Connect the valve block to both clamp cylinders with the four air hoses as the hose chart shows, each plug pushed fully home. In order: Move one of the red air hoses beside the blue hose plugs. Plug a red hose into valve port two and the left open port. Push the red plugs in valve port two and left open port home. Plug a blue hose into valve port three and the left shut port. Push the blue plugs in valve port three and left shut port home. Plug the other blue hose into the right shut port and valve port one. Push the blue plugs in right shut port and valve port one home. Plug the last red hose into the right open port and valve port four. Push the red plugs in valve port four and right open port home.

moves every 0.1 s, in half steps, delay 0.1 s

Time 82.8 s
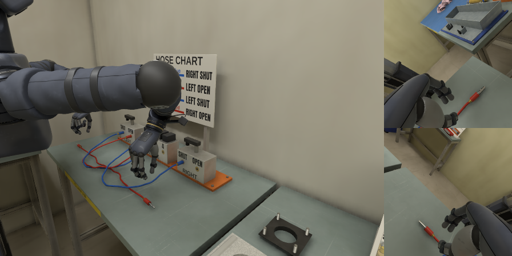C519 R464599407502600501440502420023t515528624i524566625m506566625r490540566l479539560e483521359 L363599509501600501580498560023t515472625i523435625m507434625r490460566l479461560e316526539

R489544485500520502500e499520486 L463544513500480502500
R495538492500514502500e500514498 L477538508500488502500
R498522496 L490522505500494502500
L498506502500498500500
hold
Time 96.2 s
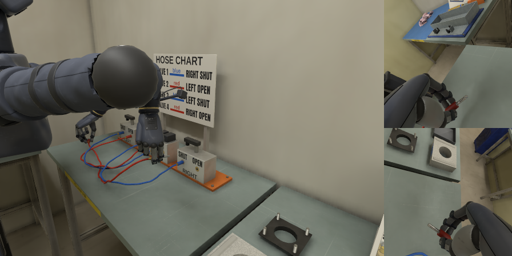C519 R473582404489594533526535410008t515534624i524557625m507557625r490543556l478542551e476516333 L378603492502600501597498526008t515467625i523443626m505444625r490457556l478458551e346529541

R517510510504486500500 L543472447500536498500t500476491i499512495
R515508509504486502500 L542476449498536498500
R517508510504488502500 L546480452498536498500t502488495i499507497
R517508512504488500500 L550484454498534498500t499506503i500499502m501498503r500503510l501503509
R509506507504492500500 L533490471498522500500t499504503i500501502m501499503e553488472
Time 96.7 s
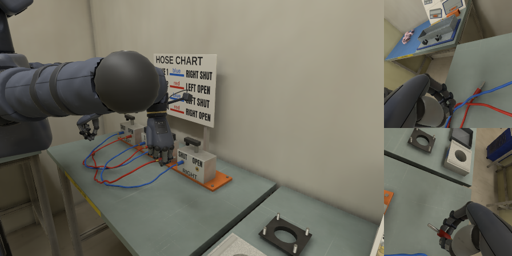C519 R478585407482592535537539416008t515534624i524557625m507557625r490543556l478542551e476517333 L390595477504600500600496491000t516455622i524448624m505451623r490457556l478458551e372526534

R502502502 Lt499502502i500503501
L498500500500500498500t500498500i499503499m500501500
R498498502 Lt501488496i498507497m500506497r500500499l500499498
Lt501490497i499505498m500505498r500500497l501500497
Lt500496499i500503499m500502499l501500497
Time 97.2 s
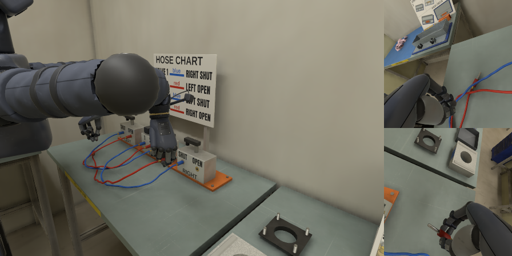C519 R479585408481591536540541418008t515534624i524557625m507557625r490543556l478542551e476518333 L394594474504600499598496482000t516457624i523449625m506451625r490460565l479461558e379525530

Lt500497499r500500497l500500497
Lt500497499m500501499
Lr500499498l500499499
Ll500499500
Lr500499500
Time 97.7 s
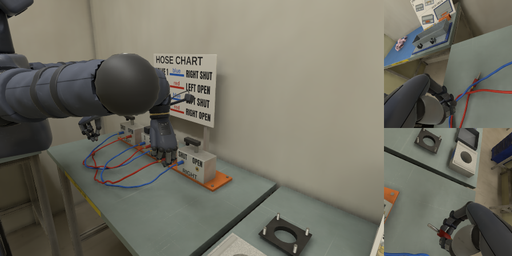C519 R479585408481591536540541418008t515534624i524557625m507557625r490543556l478542551e476518333 L394594474504600499598496482000t516458624i524449625m506450625r490460561l479461555e379525530

hold
hold
hold
hold
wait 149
R500500500500502500500
